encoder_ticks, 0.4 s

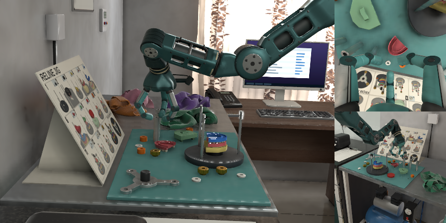R joints 0 43 63 -42 -111 -91, 583 -73 92, 0 -1 -100, 24 97 0, 36, tips 0 -27 136, 22 13 136, -22 13 136. Torso joints 764. Base. Camera 539 1128 400, 2 -97 -23, -100 -2 3
2052,2537,2767,1567,788,1018,36,0,-27,136,22,13,136,-22,13,136,764,0,0,2048

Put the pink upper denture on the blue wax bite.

2054,2533,2692,1590,838,1084,35,0,-26,136,22,13,136,-22,12,136,764,0,0,2048
